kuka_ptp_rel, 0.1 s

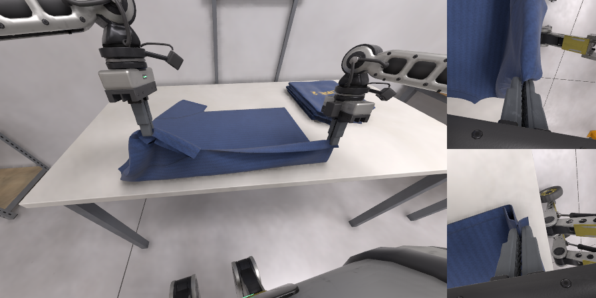R joints 115 74 -118 94 -76 101 -62, 361 -423 99, -29 5 -96, -94 16 30, 4. L joints 112 22 -100 84 -57 99 -38, 417 80 194, -26 4 -97, -95 16 26, 3. Torso joints 330. Base. Head -14 46. Camera 118 -20 404, 68 -17 -72, -25 -97 0

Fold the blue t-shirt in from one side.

R: PTP_REL {A1 -1.05, A2 -1.57, A3 -0.11, A4 -2.42, A5 0.83, A6 0.06, A7 -1.17}
R: GRIP(1.2)
L: PTP_REL {A1 -0.91, A2 -1.62, A3 -0.23, A4 -3.77, A5 -0.81, A6 0.52, A7 -2.08}
L: GRIP(1.2)
